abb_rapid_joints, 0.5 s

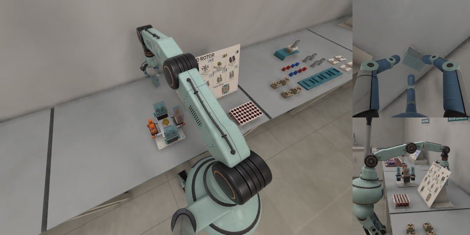R joints -4 61 33 0 80 -5, 684 47 109, -1 0 -100, 99 15 0, 55, tips 0 -36 146, 30 18 146, -31 17 146. Torso joints 291. Base. Camera 32 182 665, 45 -21 -87, -42 -91 0
MoveAbsJ [-3.8,60.9,32.6,-0.3,80.0,-4.7], vmax, fine, tool0;
g_MoveTo 54.7;
Set_thumb [0.0,-35.7,146.3];
Set_index [30.3,18.0,146.2];
Set_middle [-30.6,17.4,146.4];
Set_torso [291.1];
Set_base [0.0,0.0,0.0];

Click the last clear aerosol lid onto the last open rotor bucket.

MoveAbsJ [-3.4,61.8,34.7,-0.3,76.8,-5.2], vmax, fine, tool0;
Set_thumb [0.0,-35.3,146.4];
Set_index [30.4,18.1,146.2];
Set_middle [-30.8,17.6,146.4];
Set_base [0.1,0.0,0.0];
